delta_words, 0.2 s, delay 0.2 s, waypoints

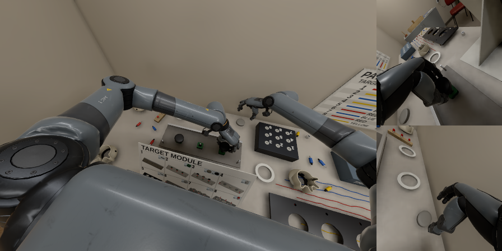R 340 586 461, 0 100 0, -56 0 83, 70, tips 16 3 124, 27 90 124, 6 90 125, -13 40 67. L 191 600 257, 0 100 0, -86 0 51, 43, tips 16 -15 123, 26 -74 124, 6 -73 124, -14 -43 56. Base. Head 17 57. Camera 688, 0 84 54, 100 0 0

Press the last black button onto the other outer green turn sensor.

R near 1 open 1t500500500i500500500m500500500r500500500 L down 10 away 1 close 14t503469493i499516496m500515495r500500500 B500500500 E497499
